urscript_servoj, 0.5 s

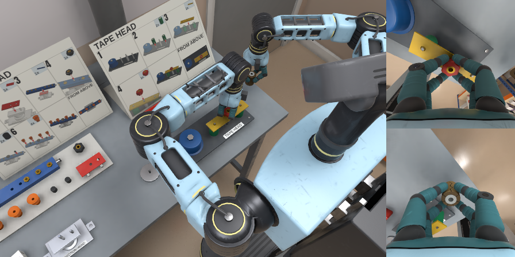R joints 78 63 -83 114 -96 89 2, 435 -256 951, 0 0 -100, -67 -74 0, 10, tips 19 -12 131, 19 14 131, -19 13 131, -19 -12 131. L joints 84 3 -90 93 85 -90 -148, 373 -83 953, -1 0 -100, 52 -85 0, 5, tips 19 10 129, 19 -11 130, -19 -10 129, -19 11 129. Torso joints 717. Base. Camera 14 370 1816, 39 -32 -87, -64 -77 0
servoj([1.3688, 1.1081, -1.4419, 1.9874, -1.6790, 1.5592, 0.0409]) # right
rq_move(233) # right
set_thumb([0.019, -0.012, 0.131]) # right
set_index([0.019, 0.014, 0.131]) # right
set_middle([-0.019, 0.013, 0.131]) # right
set_ring([-0.019, -0.012, 0.131]) # right
servoj([1.4725, 0.0583, -1.5735, 1.6288, 1.4787, -1.5637, -2.5916]) # left
rq_move(245) # left
set_thumb([0.019, 0.010, 0.129]) # left
set_index([0.019, -0.011, 0.130]) # left
set_middle([-0.019, -0.010, 0.129]) # left
set_ring([-0.019, 0.011, 0.129]) # left
set_torso([0.717])
set_base([0.000, 0.000, 0.0000])

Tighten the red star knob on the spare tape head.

servoj([1.3688, 1.1078, -1.4420, 1.9865, -1.6790, 1.5592, 0.0405]) # right
rq_move(255) # right
set_thumb([0.018, -0.007, 0.128]) # right
set_index([0.018, 0.004, 0.128]) # right
set_middle([-0.020, 0.004, 0.127]) # right
set_ring([-0.020, -0.003, 0.127]) # right
servoj([1.4907, 0.0584, -1.5860, 1.6307, 1.4914, -1.5528, -2.9792]) # left
rq_move(255) # left
set_thumb([0.019, 0.004, 0.126]) # left
set_index([0.019, 0.004, 0.123]) # left
set_middle([-0.019, 0.002, 0.123]) # left
set_ring([-0.019, -0.004, 0.123]) # left
set_base([0.000, 0.000, -0.0001])
